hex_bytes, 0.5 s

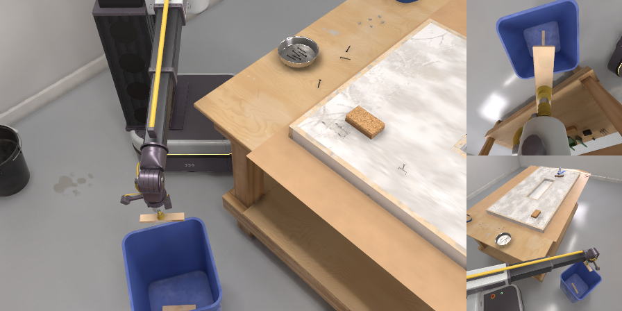R -295 1428 881, 0 100 0, -26 0 96, 0. Camera 2151, -4 79 62, 100 5 0

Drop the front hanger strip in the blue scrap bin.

9617E7D9C800800800FFF
